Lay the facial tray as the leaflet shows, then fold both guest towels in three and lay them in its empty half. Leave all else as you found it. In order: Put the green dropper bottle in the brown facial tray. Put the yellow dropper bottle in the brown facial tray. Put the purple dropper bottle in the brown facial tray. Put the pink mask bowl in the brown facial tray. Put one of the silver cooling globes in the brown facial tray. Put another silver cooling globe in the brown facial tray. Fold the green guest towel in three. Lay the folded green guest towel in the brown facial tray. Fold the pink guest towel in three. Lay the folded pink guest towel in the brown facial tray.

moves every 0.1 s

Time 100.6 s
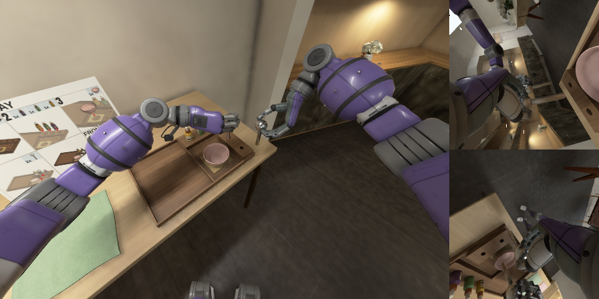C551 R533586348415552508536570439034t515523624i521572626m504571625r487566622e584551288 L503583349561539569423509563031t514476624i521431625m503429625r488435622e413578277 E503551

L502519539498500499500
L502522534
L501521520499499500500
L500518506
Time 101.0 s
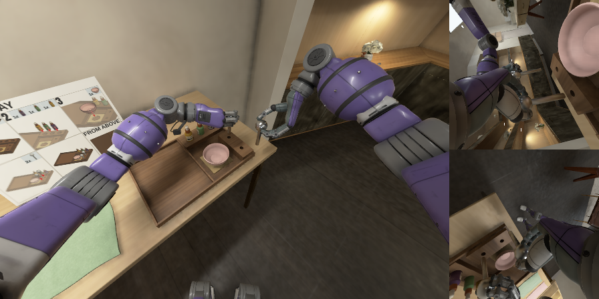C551 R533586348415552508536570439034t515523624i521572626m504571625r487566622e584551288 L504592365562540568423512563031t515476624i521432625m504429625r488435622e424578283 E503551

L499511501
hold
Rt503516496
hold
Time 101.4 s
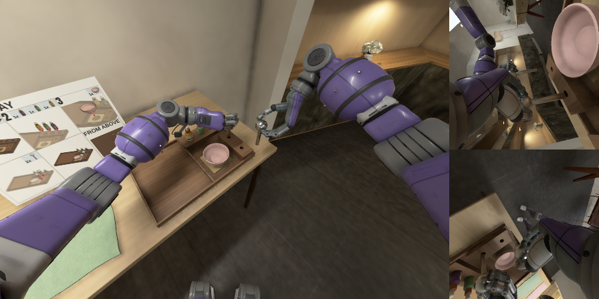C551 R533586348415552508536570439034t515523624i521572626m504571625r487566622e584551288 L504595365561540568423512562031t515476624i521432625m504429625r488435622e425579283 E503551

L500500499
L501500498
L501501496
hold
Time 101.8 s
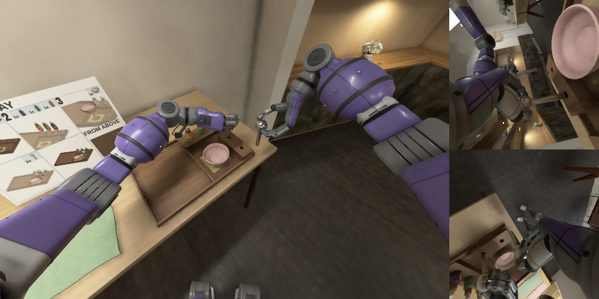C551 R533586348415551508536570439034t516523624i521572626m504571625r487566622e584551288 L504595364561540568422512562031t515476624i521432625m504429625r488435622e425580283 E503551

Rt500516496m500497499
L500501500
L501504500
L501505500
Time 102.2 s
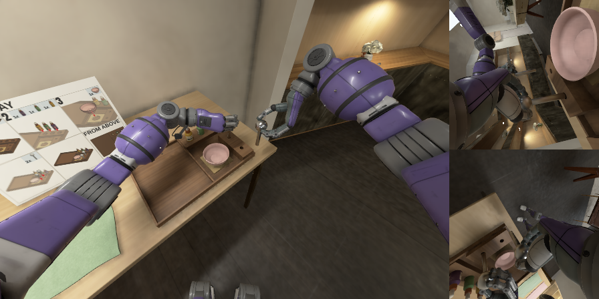C551 R533586348415551508536570439034t515523624i521572626m504571625r487566622e584551288 L504596364561540568423512562031t515476624i521432625m504429625r488435622e425580282 E503551

L500504500
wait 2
L500500500
hold
L500501500
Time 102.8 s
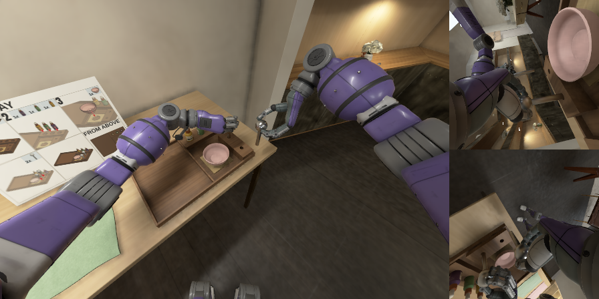C551 R533586348415551508536570439034t515523624i521572626m504571625r487566622e584551288 L504598364561540568422512562031t515476624i521432625m504429625r488435622e426581282 E503551

L500506501499500500500
L499513501e503500501
L499516501499500499500t502485497e504501501
L499514502498500499500t501488498i499506499m500506498e505503500
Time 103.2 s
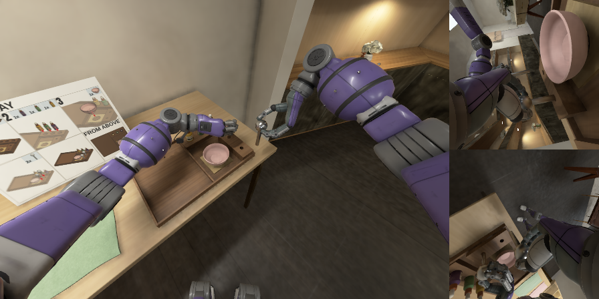C551 R533587348415551508536570439034t515523624i521572626m504571625r487566622e584551288 L504603365561540568423513562031t515476624i521432625m504429625r488435622e427581282 E503551

L500509501499499500500t500496500i500502500m500502500e502503499
L500502500500498500500t499500500i500499500m500499500r500499500
L500499499500499500500t500501500i500498500m500498500r500498500
R498500500 L499498499500501500500t500501500i500498500m500498500r500497500
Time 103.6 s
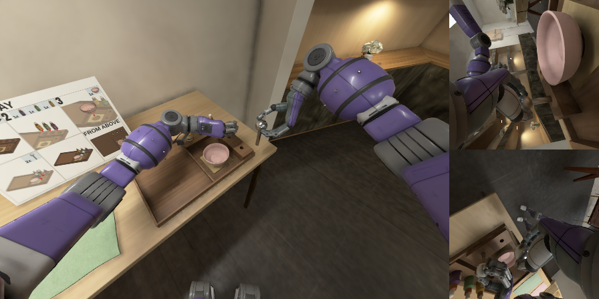C551 R533586348415551508536570439034t515523624i521572626m504571625r487566622e584551288 L504604365560541568422514561035t515478625i521430625m504427625r488434622e427582282 E503551

R490501501 L496488496500502500500t500502500i500498500m500498500r500497500
R481502503t500516496 L490477492t500506499i500494500m500495500r500493500
R471505505 L475473491501500500500t500509499i500490500m500493500r500489500
R466509505 L462476492t500508500i499490500r500489500
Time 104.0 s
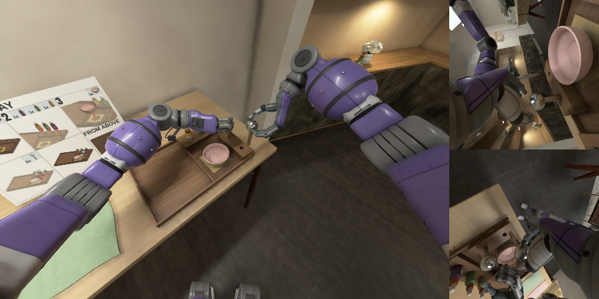C551 R523588350415551508536570439034t515523624i521572626m504571625r487566622e579552291 L496595362561541568422513562050t515486624i521421625m504421625r487424622e420580280 E503551

R476515503 L461486496501500500500t500503500i500496500
R490517502 L469495500502501500500
R499511501 L484500501i500502500
R500504500500500500500
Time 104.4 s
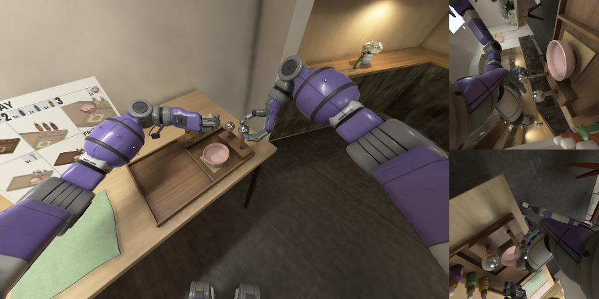C551 R519594351415552508536570439034t514523624i521572626m504571625r487566622e574554292 L485592361562539568423512563053t515487624i521419625m504419625r487419622e413578277 E503551

hold
hold
R501500501
R501501502
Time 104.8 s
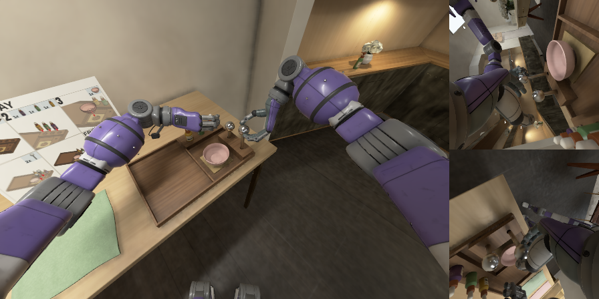C551 R519594351415552508536570439034t514523624i521572626m504571625r487566622e574554292 L485593361562539568423512562053t515487624i521420625m504419625r487419622e414578277 E503551

R500503502
R500504501
R500505499
R500505499
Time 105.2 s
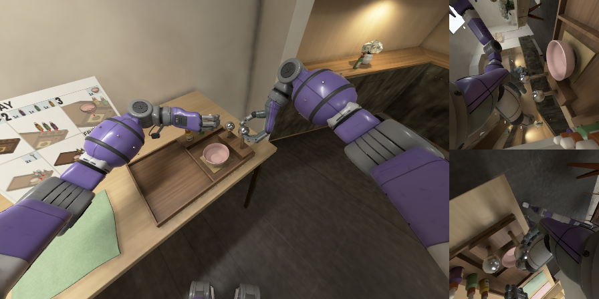C551 R519596351415552508536570439034t514523624i521572626m504571625r487566622e574555292 L486593361562539568423512562053t515487624i521420625m504419625r487419622e414578277 E503551

hold
hold
hold
R500506500t502515497i500485496 L499502495496495500500t500495500i500505500m500505500r500505500
R500513500 L499503490492490499500e485501486
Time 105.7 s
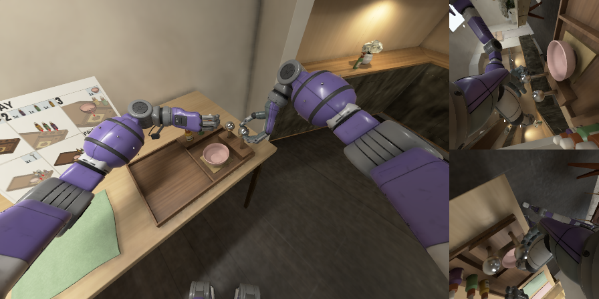C551 R519597351415552508536570439034t514523624i521572626m504571625r487566622e574556292 L485593360559541569421514560051t515486624i521421625m504420625r487420622e412579276 E503551

R499516500 L499505484488486498500t500495500i500505500m500505500r500505500
R499515500t501512498i499490498m500498500 L498506480485482498500t500496500i500503500m500504500r500503500
R500510500500499500500t500504499i499497499m500499500 L498507478483480497500t500496500m500501500
R501503500500498500500t500500499i500501500m500501500r500501500 L498506478483479497500t500500501i500501500m500501500
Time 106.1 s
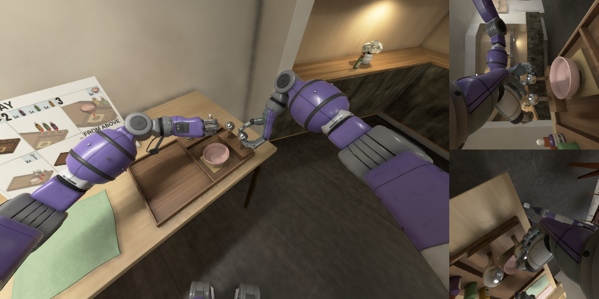C551 R519603351415552508537570439035t514522624i521572625m504571625r487566622e572558292 L484596353542555572409526533039t515480624i521426625m504426625r487425622e402578267 E503551

R500499500500499500500t500499500i500501500m500502500r500502500 L498506479483480497500t500498500i500502500m500501500
R500498500500502500500t500499500i500502500m500502500r500503500 L499506479483481496500t500499500i500501500e488497486
R504489499t500498500i500502500m500503500r500503500 L500506479483481496500t500499500e499512482
R510479498500500499500t500499500i500501500m500500499r500501500 L500506479483480497500i500499500
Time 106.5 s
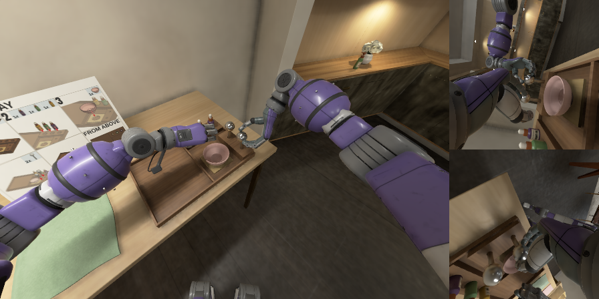C551 R519601351415552508536570438039t514520624i521575625m504574625r487569622e573557291 L483600343524571566406534498037t515479624i521427625m504427625r487426622e397577260 E503551

R513474493503494498500i500499500m500499500r500499500 L498506481483479497500
R512477486506488497500i500498500m500499500r500504500 L497507482483479497500
R508488481510482496500t501501500r500505500e520494493 L497508481483478497500
R503500477512478495500 L497508481483478498500
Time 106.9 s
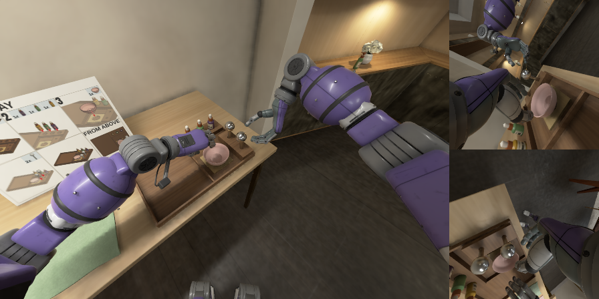C551 R524592347416554502546572448039t514519624i521574625m504573625r487571622e581554289 L481602335511584553413534465038t515479624i521427625m504427625r487426622e403587252 E503551

R501506474512477494500 L496508481482478498500
R501507474512477493500 L496507482482479497500
R500507474512476493500 L497508481482479497500
R500507475512476494500 L497508482482479498500
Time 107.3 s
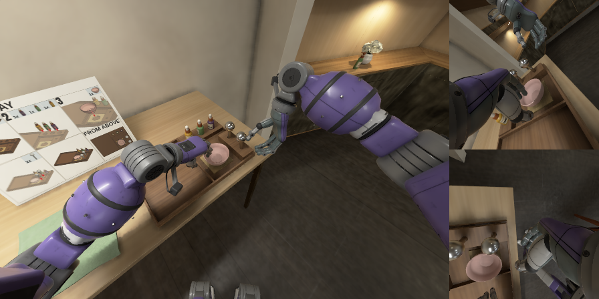C551 R525596333426565483567573487038t515520624i521573625m504573625r487574622e587555285 L479607325501596528434521428038t515479624i521427625m504427625r487426622e411594248 E503551

R500507477512476494500 L497508482482480498500
R499507480512477494500 L498508482484481498500
R498506482512477494500 L498507485487484498500
R498506483512477494500 L498505489490489499500
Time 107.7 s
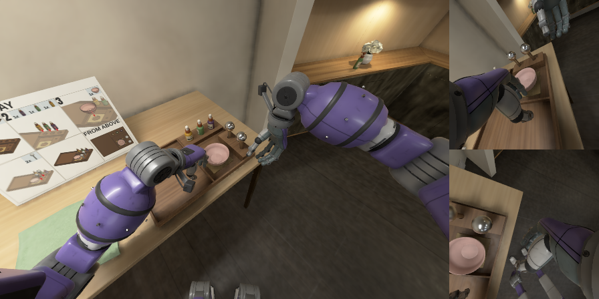C551 R525599325439574473572566521038t515520624i521573625m504573625r487574622e592556282 L478610317500600506456506411038t515479624i521427625m504427625r487426622e419598248 E503551

R498506485512477494500 L499503494494494500500
R498506486512477494500e507496496 L500501499498498500500
R498507487513476493500
R498507488513477494500
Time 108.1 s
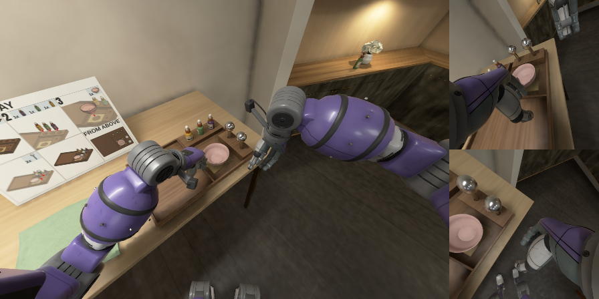C551 R525602317460587470562550561038t515520624i521573625m504573625r487574622e594555280 L477611315500600499463499407038t515479624i521427625m504427625r487426622e421599248 E503551

R497507489512477494500
R497506489512477494500
R497506490512477494500
R497507491512477494500
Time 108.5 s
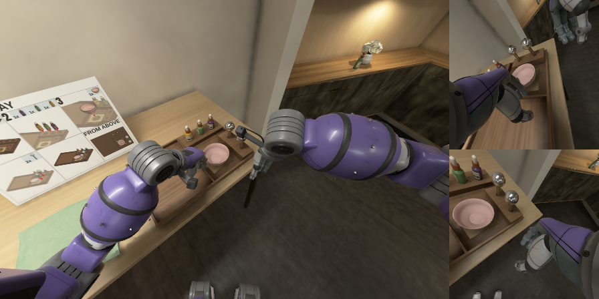C551 R524605313479595476539531587038t515520624i521573625m504573625r487574622e597555278 L477611315500600499463499407038t515479624i521427625m504427625r487426622e421599248 E503551

R496507492513477494500e506499496
R497507492513477494500e506498495
R497507493512477494500e506500494
R497507494511479495500e506501493
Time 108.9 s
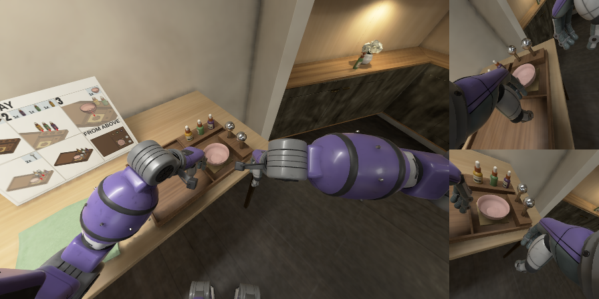C551 R523609310494599490507510599038t515520624i521573625m504573625r487574622e599555275 L477611315500600499463499407038t515479624i521427625m504427625r487426622e421599248 E503551

R498506495509483496500
R498504496507488497500
R499503498504493498500
R500501499
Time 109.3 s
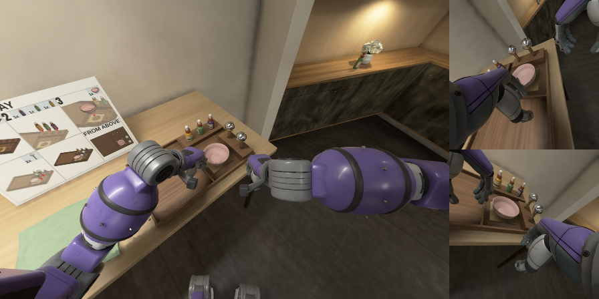C551 R523611309500600500489500599038t515520624i521573625m504573625r487574622e601556273 L477611315500600499463499407038t515479624i521427625m504427625r487426622e421599248 E503551

hold
hold
hold
B499502505
B496506515
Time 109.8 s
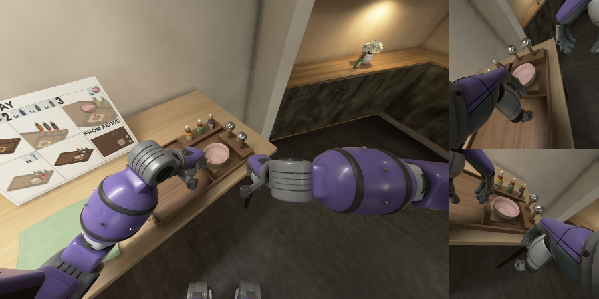C551 R523611308500600500488500599038t515520624i521573625m504573625r487574622e601556273 L477611315500600499463499407038t515479624i521427625m504427625r487426622e420599248 E503551

B492511528
B489515539
B486519549
B484522557
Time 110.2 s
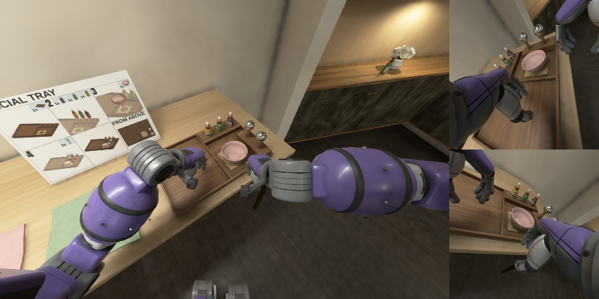C551 R523611308500600500488500599038t515520624i521573625m504573625r487574622e598556275 L477611315500600499463499407038t515479624i521427625m504427625r487426622e418599245 E503551

B482524564
B479526572
B478527575
B477529578
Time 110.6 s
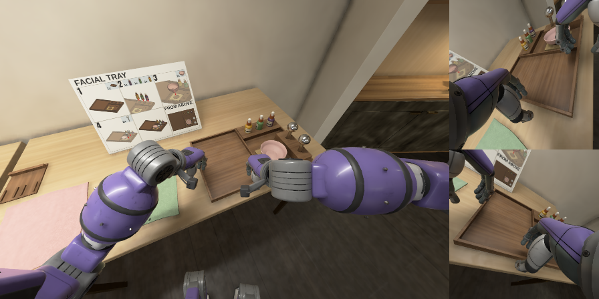C551 R523611308500600500488500599038t515520624i521573625m504573625r487574622e601556273 L477611315500600499463499407038t515479624i521427625m504427625r487426622e420599248 E503551

B478528576
B478528576
B479527573
B482524565
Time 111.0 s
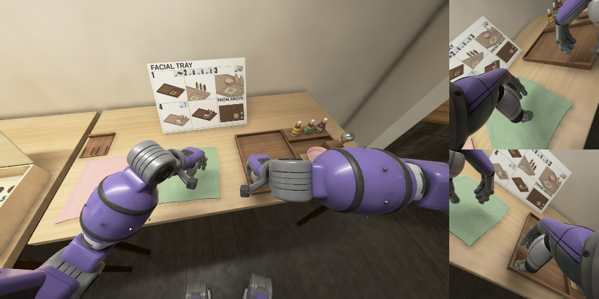C551 R523611308501600500488500599038t515520624i521573625m504573625r487574622e601556273 L477611315500600499463499407038t515479624i521427625m504427625r487426622e421599248 E503551

B484521558
B486519550
B489515540
B492511529
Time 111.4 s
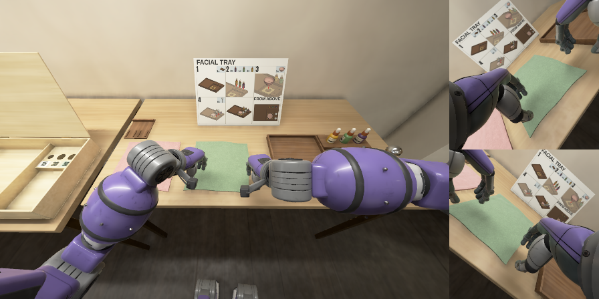C551 R523611309501600500488500599038t515520624i521573625m504573625r487574622e601556273 L477611315500600499463500407038t515479624i521427625m504427625r487426622e421599248 E503551

B495507518
hold
hold
R501501501 L501501500 B500500500
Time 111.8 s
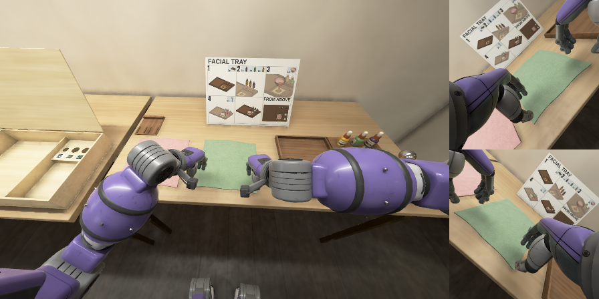C551 R523611308501600500488500599038t515520624i521573625m504573625r487574622e601556273 L477611315500600499463499407038t515479624i521427625m504427625r487426622e421599248 E503551

R501507500 L500506500
R500512500 L499511499
R501514501500499500500 L499514499500499500500
R502514501 L500513499
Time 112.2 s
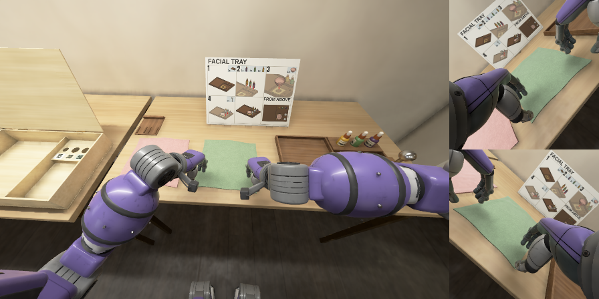C551 R523615309500600500487500599038t515520624i521573625m504573625r487574622e601558272 L477615315500600499463499407038t515479624i521427625m504427625r487426622e420599245 E503551

R501509500 L500507499501500500500
L499503499
hold
hold
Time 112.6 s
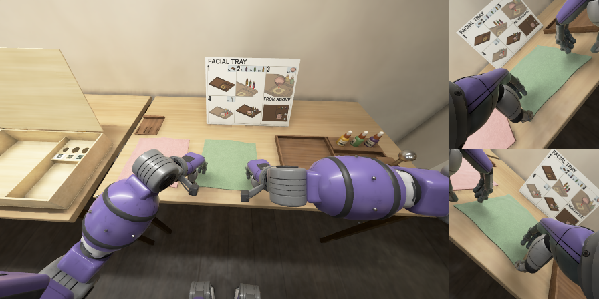C551 R523617309500600500487500599038t515520624i521573625m504573625r487574622e601559272 L477617315500600500463500407038t515479624i521427625m504427625r487426622e420600244 E503551

R500510501 L501511500
R499521501 L501522500
R499524500 L501525500
R500520500t500502500i500497500m500498500r500496500e497506499 L501521501500499500500t500497500i500502500m500503500r500504500
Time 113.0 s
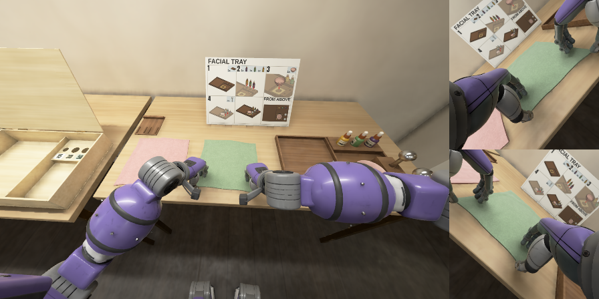C551 R523624309500600500487500599038t515520624i521573625m504573625r487574622e600562271 L477624315500600500463500407038t515479624i521427625m504427625r487426622e420600240 E503551

R501512503t500505500i500495500m500496500r500494500 L501512503t500495500i500505500m500505500r500506500
R501504507t500507500i500493500m500493500r500492500 L501504506t500493500i500507500m500507500r500508500
R501502508t500511500i500489500m500490501r500489500 L500503507t500489500i500510500m500511500r500511500
R501502508t500510500i499495500m500491501r500494500 L500503507t500498499i500502500m500499500r500505499
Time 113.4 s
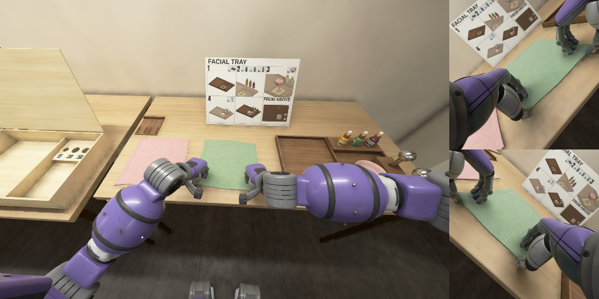C551 R523627312500600501487499599022t515528624i522564625m504564625r487564622e599562271 L478627317500600500464501407021t515472625i521435625m504436625r487435622e421601241 E503551

R502502505t500503500i499495500m500496501r500495499 L499503505t500491498i500504499m500501500r500505499
Rt500503500i500497500m500498500 L499503502t501485495i499507498m500503499r500504500
Rt500502499i500499500r500495500 Lt501483495i499507498
Rt501509497i500496498m500498499r500495500
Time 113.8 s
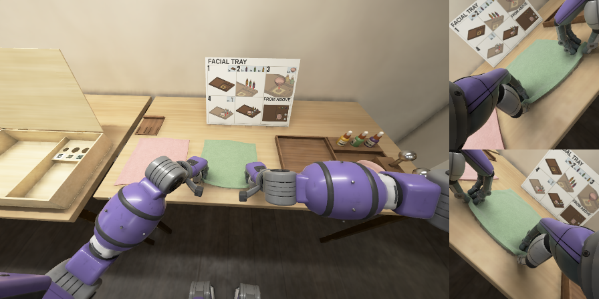C551 R523627313500600501487499599011t515533624i521559625m504558625r487559621e599562271 L478627318500600500464500407003t516458621i521441624m504440624r487441622e421601242 E503551

Rt501515495i499492497m500496499r500495500 Li500505499m500502500
Rt501514495i499492497 Lr500501500
Rm500496499 Lm500502500
Lt501494498i500506498m500502500r500502500
Lt501493498m500503500
Ri500493498
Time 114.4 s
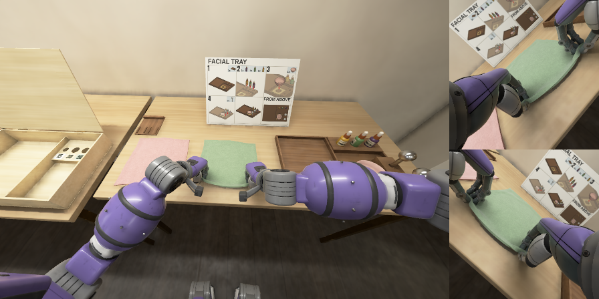C551 R523627313500600501487499599003t516540622i521557624m504558625r487554621e599562271 L478627318500600500464501407001t516458621i521441624m504442624r487443622e421601242 E503551

R501500500 L499501500i499507498r500501500
R501493503 L499493504
R502484508499500500500m500496499 L500484509499500501500t500492497r500501500
R502477515497500499500t500510497r500499500 L501477515497500501500i500508498m501503499r500501500
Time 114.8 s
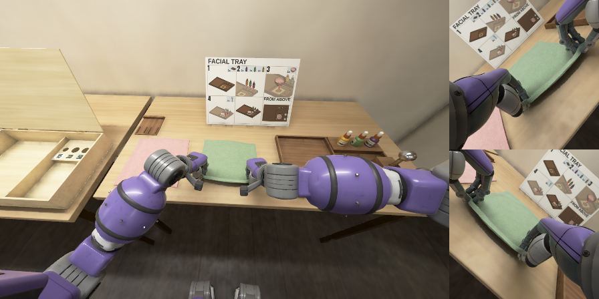C551 R524622315500600499487501599002t517540622i521557625m504557625r487554621e600560272 L478622321500600499464499407001t516458622i520441624m504442624r487444622e422600245 E503551

R502476519494501499500m501496498 L502476518494500502500
R502479525489501498500t500511496i499492497m501495498 L503480524489501504500r500501500
R502487527484501498500e487479521 L504488528485501506500t501491497m500503499
R502499528482500498500 L504499529484501506500r500501500
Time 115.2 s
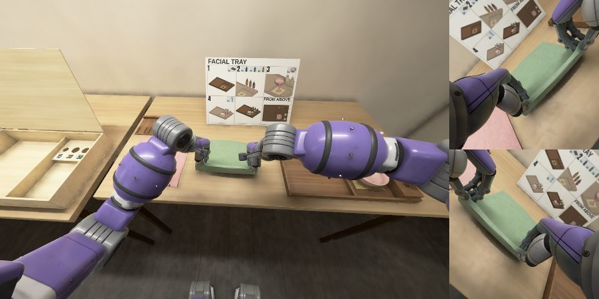C551 R524615324503599484488516598002t517540622i520557625m504557625r487553621e596552279 L479616329494599484464483408001t516458622i521442625m505443624r487445622e429596264 E503551

R502508527483500498500 L504508527485500506500
R502514524486500499500 L504514523487500506500t500490496i499508497m500503499r500501500
R502516518490500499500 L503516519491500504500
R502516513494500499500 L501516514495500502500
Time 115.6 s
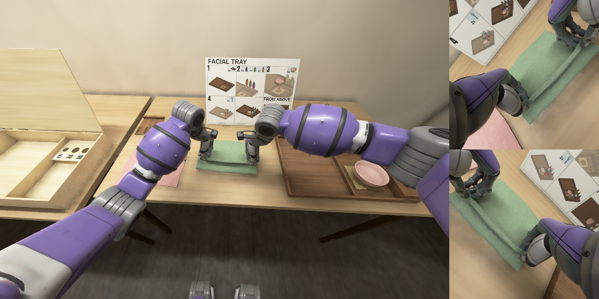C551 R525620333505593463489537592002t517540623i520557624m504557625r487553621e588552286 L480621339486593465466462414000t516458622i521442625m504444624r487446622e438589277 E503551

R502513510t500511496 L501513510498500501500
R502508508t500505498i500496499m500499499r500503501 L500507508t500496499i500504499m500499500r500497500
R502503507t499495501i501504501m500505500r500509500 L501503507t499507501i500497500m500493500r500492500
R501499507t498488502i501509501m500510500r501510500 L501500508t499514502i500492501m500490501r500491499
